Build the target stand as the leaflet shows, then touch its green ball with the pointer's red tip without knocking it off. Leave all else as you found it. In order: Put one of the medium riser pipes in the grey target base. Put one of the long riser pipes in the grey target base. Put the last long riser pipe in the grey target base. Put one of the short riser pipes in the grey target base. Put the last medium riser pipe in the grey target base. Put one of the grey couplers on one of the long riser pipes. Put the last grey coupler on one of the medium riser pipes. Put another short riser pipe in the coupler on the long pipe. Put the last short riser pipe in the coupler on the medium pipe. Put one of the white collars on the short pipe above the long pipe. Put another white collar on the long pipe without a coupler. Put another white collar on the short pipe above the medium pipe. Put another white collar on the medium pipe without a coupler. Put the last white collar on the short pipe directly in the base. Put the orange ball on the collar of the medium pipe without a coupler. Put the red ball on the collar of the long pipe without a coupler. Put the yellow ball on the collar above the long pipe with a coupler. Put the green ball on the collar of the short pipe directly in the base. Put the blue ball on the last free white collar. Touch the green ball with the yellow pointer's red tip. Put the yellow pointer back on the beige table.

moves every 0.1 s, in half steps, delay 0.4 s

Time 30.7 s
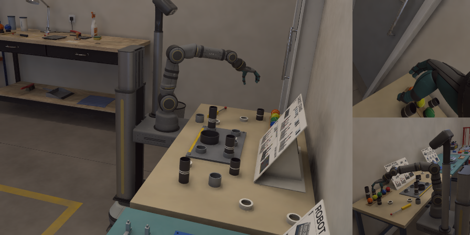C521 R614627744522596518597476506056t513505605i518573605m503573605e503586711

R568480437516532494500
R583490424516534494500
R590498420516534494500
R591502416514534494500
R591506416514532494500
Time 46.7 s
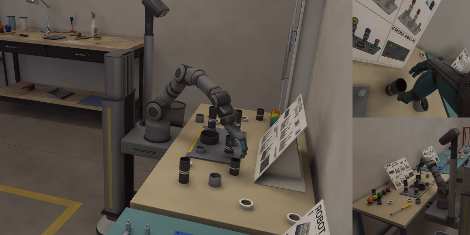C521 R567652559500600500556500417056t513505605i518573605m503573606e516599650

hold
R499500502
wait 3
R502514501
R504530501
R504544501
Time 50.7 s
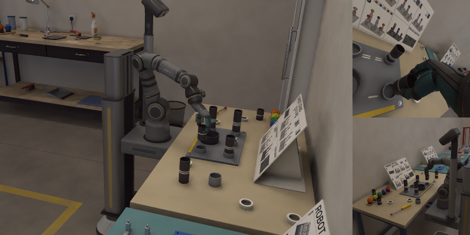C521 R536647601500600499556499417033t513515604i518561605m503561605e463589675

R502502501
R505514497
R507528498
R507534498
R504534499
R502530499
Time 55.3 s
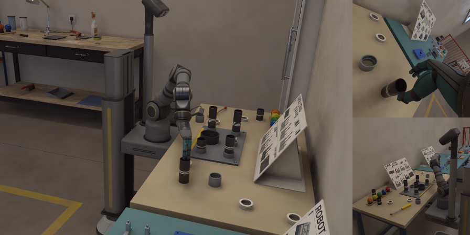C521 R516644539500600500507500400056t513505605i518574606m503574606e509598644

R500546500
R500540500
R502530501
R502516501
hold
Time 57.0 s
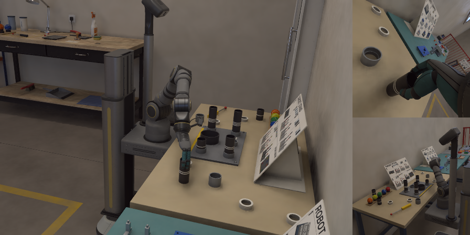C521 R516655539500600500507500400035t513515605i518564606m503561606e510599643

R503430524500490500500t501517496
R509416546500480500500t501517496i500489498m501493498
R518416574500474500500
R523424592502472501500t501515497i499488498
R529440606502472501500
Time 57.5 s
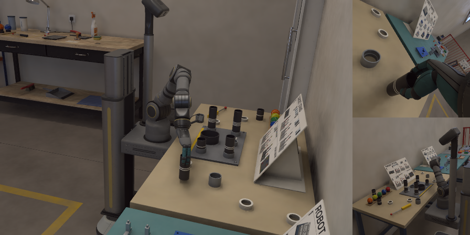C521 R516648541500600500509500400033t513516604i518563605m503561605e509597645

R537452611502472501500
R544464613502472501500
R553470611502472501500
R562476610502472501500
R567478607502472501500
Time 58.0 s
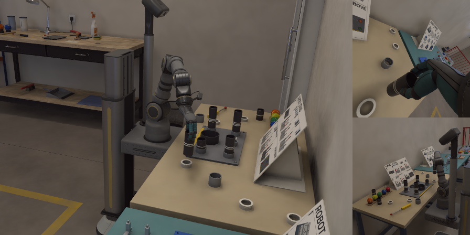C521 R521632561500600499530499405033t513516604i518562605m504561605e494587662

R574484605502474501500
R579488600500474500500e460506509
R586496598500474500500
R590498593502474501500t502517496
R593504589502474501500
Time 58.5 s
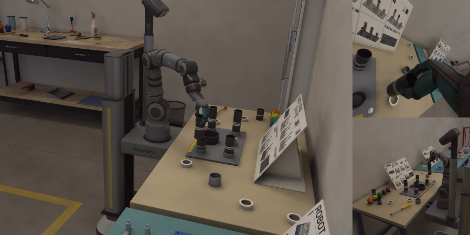C521 R533627583500600500548500412033t513516604i518562605m504561605e476586669

R594508584502474501500
R597516580500474500500
R599524575500474500500
R593536567501474498500
R581548557502476499500
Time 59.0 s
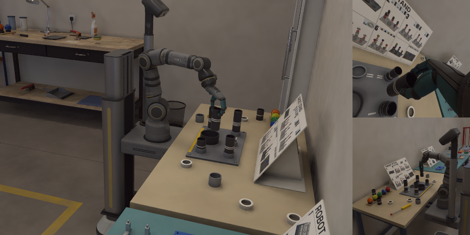C521 R552626605500600500564500423033t513516604i518562605m504561605e471587671

R554554537502480499500
R528552519
R507536504501494498500
hold
hold
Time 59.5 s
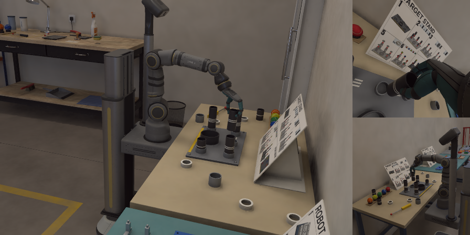C521 R574635622499600500579500439033t514516604i518562605m504561605e481586670

hold
hold
hold
R501500496
hold
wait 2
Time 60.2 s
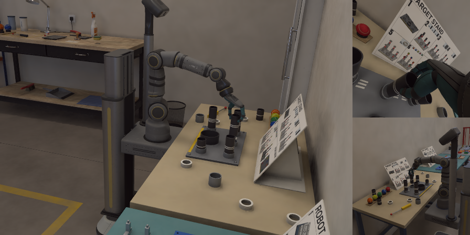C521 R575640622500600500581500441033t514516604i518562605m504561605e482586670

R499514498501500498500
R497526495502500494500
R497534495
R499530496
R501528498
R501526498
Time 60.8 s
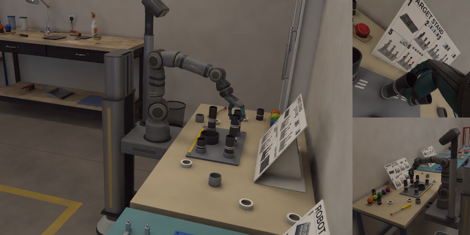C521 R575641622501600500581499441033t514516604i518562605m504561605e482586670

R501528498t500517496m500494499
R501530498
R500528500
R500522500
R500514500
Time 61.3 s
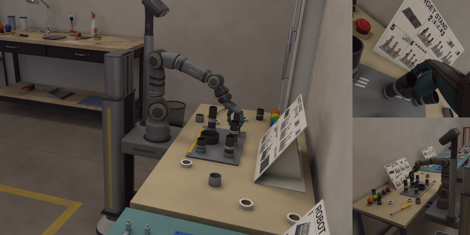C521 R574647621503600501581498441033t514516604i518562605m504561605e482586670

hold
hold
R501502498t501512498i500492499m500495499
R501500498t500504500i500497500m500498500
Rt500499500i500501500m500501500
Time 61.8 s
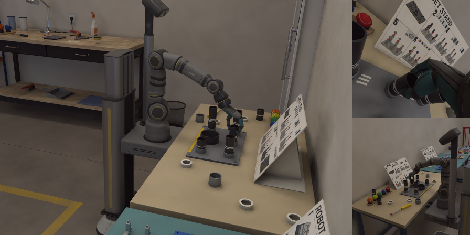C521 R574653622503600501581498441033t513516604i518562605m504561606e484586670

Rt500499500i500501500
Rt500499500i500502500m500502500
Rt500498500i500503500m500503500
Rt500495500i500506500m500507500
R501494498t500490500i500510500m500512500
R500474500t500488500i500511500m500513500
R502450501500496500500t500491500
R509426505500484500500m500505499
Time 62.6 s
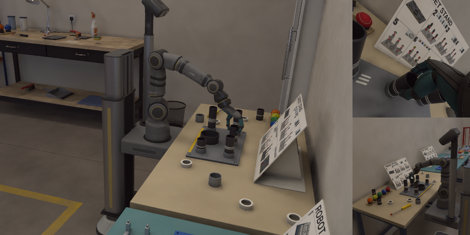C521 R574653621503600501581498441039t513513605i518565606m503564606e484586670

R518412509500470500500
R528416519500460500500
R535428529500454500500
R537444536500454500500
R536454540498454499500
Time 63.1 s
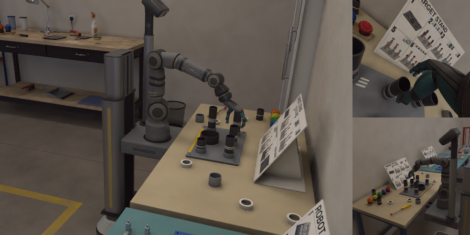C521 R575643622503600501584498446063t513501605i518577606m503577606e482586670

R533464543500454500500
R528472546500454500500
R523478550500454500500
R516484553500454500500
R509488557500454500500
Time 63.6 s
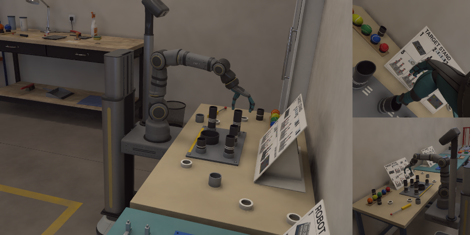C521 R583628630502600501598498482064t513500605i518577606m503578605e487586669

R502492559500454500500
R494496563500454500500
R485500566500454500500
R476506568500454500500
R467508570500454500500
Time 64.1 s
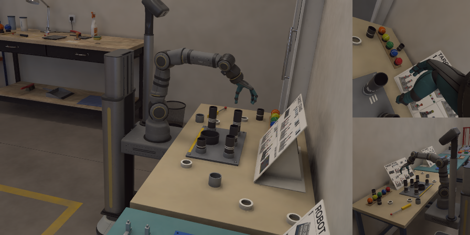C521 R586624643502600501598498518064t513500605i518577606m503578605e491586670

R460512574501454502500
R453516576501454502500
R446520578499454502500
R438524578500454500500e451504484
R431528578499454502500
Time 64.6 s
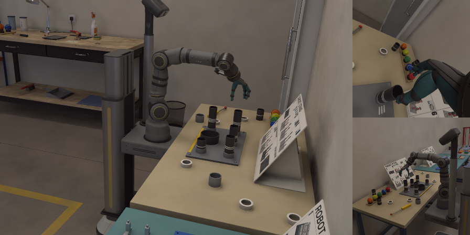C521 R581625659502600501585498552064t513500605i518577606m503578605e486586670

R425534578501454502500
R421540579499454502500
R418546580500454500500
R417554578499454502500
R417564572501454502500
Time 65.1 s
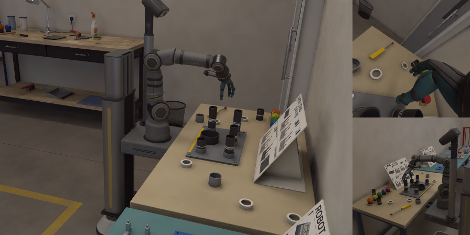C521 R566631677501600500561499579064t513500605i518577606m503578605e475587666

R423576563501456502500
R434584554501458502500
R456580537499466502500
R475568520499474502500
R490542505500486500500
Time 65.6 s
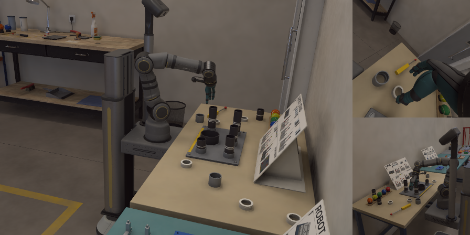C521 R547644694500600500529500596064t513500605i518577606m503578605e465590662

hold
hold
hold
R500514500
R500530500
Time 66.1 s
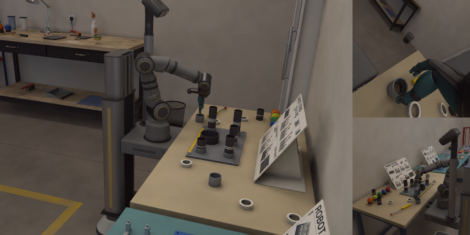C521 R541658699500600500511500599064t513500605i518577606m503578605e467589661

R500544500
R501546498
R501540498
R501530498
hold
hold
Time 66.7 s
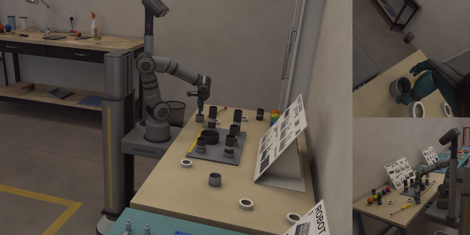C521 R540663700500600500511500599064t513500605i518577606m503578605e469588662

hold
R502502501t500502500i500499500m500497500
Rt500508500i500493500m500491500
Rt500511500i500490500m500488500
R501500498t500511500i500490500m500488500
Rt500510500i500490500m500488500
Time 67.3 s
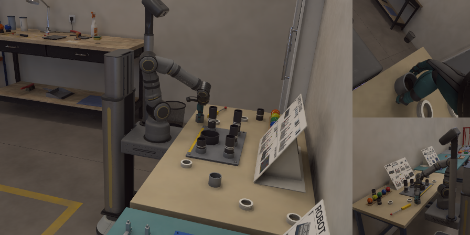C521 R540668699500600500511500599064t513501605i518577606m503578605e471588662

R501498498t500510500i500488500
R501480498t500501500i500499500m500500499
R503456497500504500500t500509499i500497499m500499499
R509428490500514500500t501516497i499494498m500498498
R518408480500524500500t501518497i499491498m500495499
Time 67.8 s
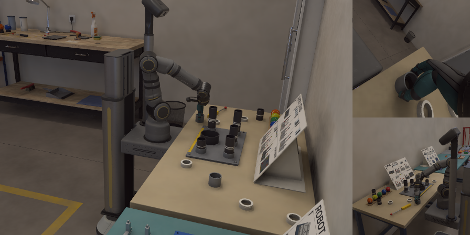C521 R541669700500600500511500599043t513510605i518567606m503565605e471588662

R531398465500532500500t501517497i499488498m500492499
R543400452501538502500i500487498
R552406444501542502500
R556414437500542500500
R559422434500542500500
